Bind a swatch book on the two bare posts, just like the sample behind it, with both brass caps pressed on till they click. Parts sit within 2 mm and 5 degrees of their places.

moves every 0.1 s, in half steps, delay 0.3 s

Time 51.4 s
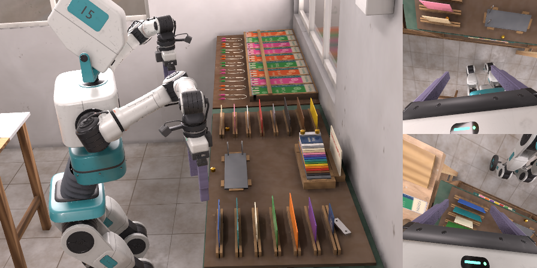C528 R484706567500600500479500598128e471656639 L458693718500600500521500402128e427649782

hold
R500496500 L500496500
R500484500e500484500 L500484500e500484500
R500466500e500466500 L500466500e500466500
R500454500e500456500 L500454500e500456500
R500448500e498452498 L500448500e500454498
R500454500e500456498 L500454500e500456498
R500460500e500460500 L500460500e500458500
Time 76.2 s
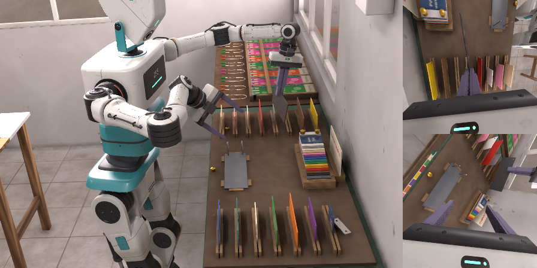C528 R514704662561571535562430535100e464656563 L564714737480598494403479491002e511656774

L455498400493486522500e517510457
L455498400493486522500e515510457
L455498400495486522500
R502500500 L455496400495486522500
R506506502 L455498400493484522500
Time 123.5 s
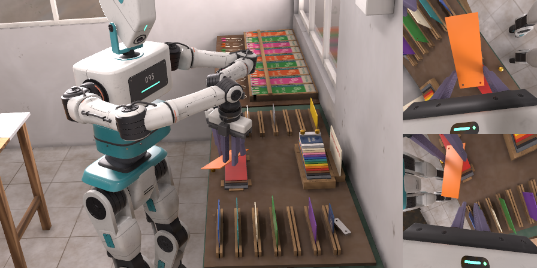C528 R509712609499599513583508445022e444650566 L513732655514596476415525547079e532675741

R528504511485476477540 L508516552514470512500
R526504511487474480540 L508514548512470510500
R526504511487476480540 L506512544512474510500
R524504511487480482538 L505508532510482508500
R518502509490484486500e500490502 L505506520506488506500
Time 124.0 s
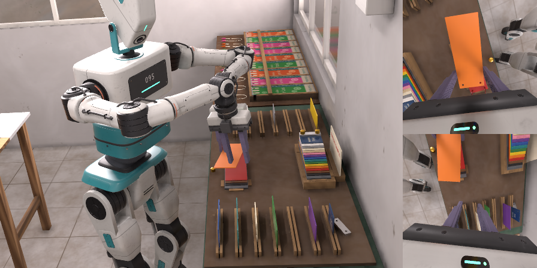C528 R517714613519598500593482468056e445648567 L514736671506599492403508522079e530674749

R510500504494490492500e498490500 L502504512504492504500
Re498500498
hold
R500502500
hold
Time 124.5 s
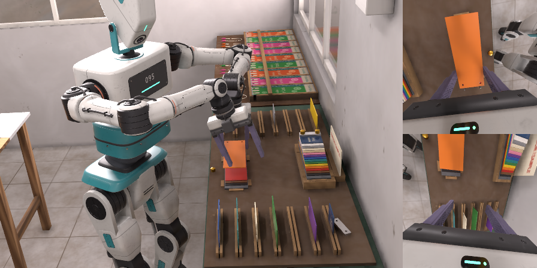C528 R522714615533594495593466487100e445647567 L515738680499600500400500505079e529674754

hold
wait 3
L502500508
R500500500500500498500 L503500518
L503502526500498500500
R500500500 L503504530
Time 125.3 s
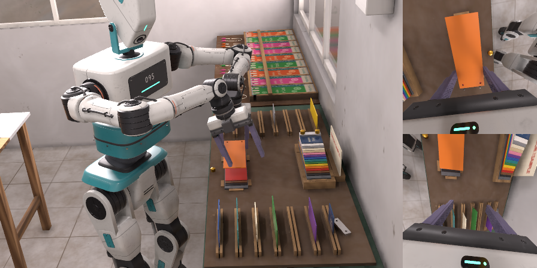C528 R522715615533594495593466487100e445648567 L515738680500600500400500505079e529673753

L503504522
L502506510
L500510504
L500512502
L500510500
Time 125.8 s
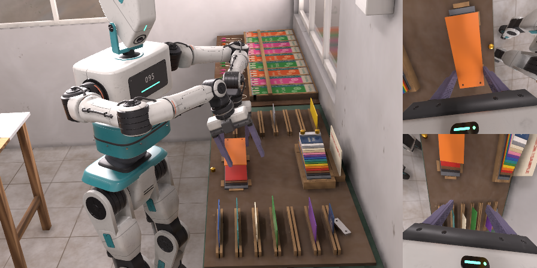C528 R522715615534594495593465487100e445648567 L516739686500600500400500504079e526672760

L500506500
L500504500
hold
hold
hold
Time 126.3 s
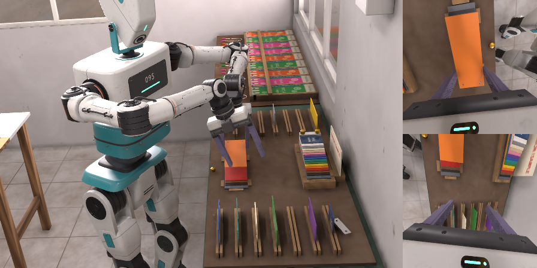C528 R522715615534594495593466487100e445648567 L516742686500600500400500504079e525673761

L500516500
L500532500
L500544500
L500546500
L500532500
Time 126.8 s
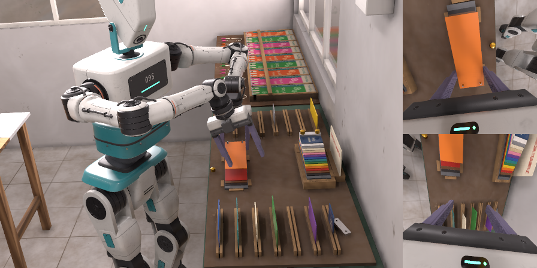C528 R522715615534594495593465487100e445648567 L516744686500600500400500504079e525674761

L500516500498500498521
hold
hold
hold
hold
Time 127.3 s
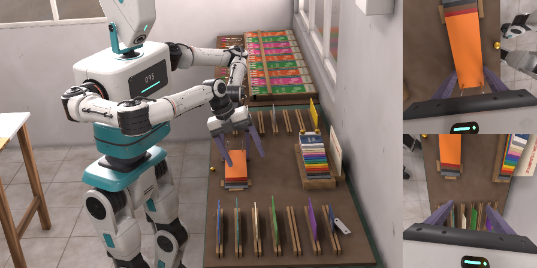C528 R522715615534594495593465487100e445648567 L516753686500600500400500505079e524677761

hold
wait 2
L500482500
L500460500
L506438504
L514424510502500502500
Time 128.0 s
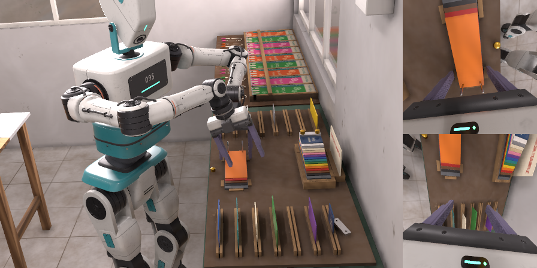C528 R522715615534594495593466487100e445648567 L516752687500600500400500505100e524677761

L533436527504500502500
L552460546506500500500
L568478558506500500500
L578488567506500498500
L582492569508500498500
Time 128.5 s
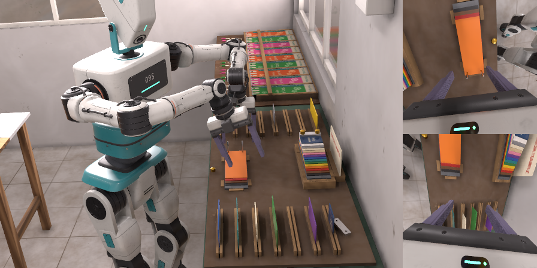C528 R522715615534594495593465487100e445648567 L522736691500600501400500505100e524671764

L580492569508500498500
L580492567508500498500
L582492569508500498500
L582490569508500498500e494486510
L582490569508500498500
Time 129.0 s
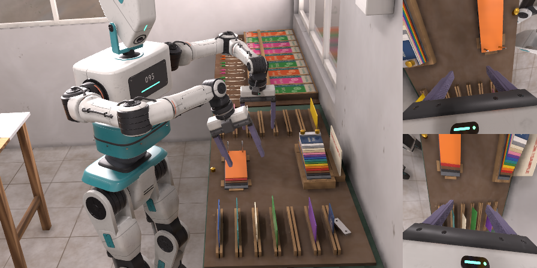C528 R522715615534594495593465487100e445648567 L543733710500600508400500505100e517665775

L582490569508500498500
L580492567508500498500
L582492567508500496500
L582492567508500496460
L582490569508500496460
